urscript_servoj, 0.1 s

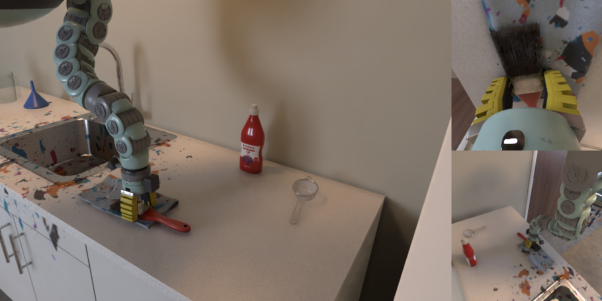R joints 81 -3 18 20 38 -24 -6, 156 -206 24, 0 0 -100, 99 15 0, 47. Torso joints 917. Camera -323 -785 520, 76 51 -41, 57 -82 2
servoj([1.4199, -0.0547, 0.3203, 0.3515, 0.6658, -0.4237, -0.1033])
rq_move(116)
set_torso([0.917])

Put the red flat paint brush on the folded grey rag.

servoj([1.4310, -0.0571, 0.3256, 0.3595, 0.6714, -0.4301, -0.0953])
rq_move(142)
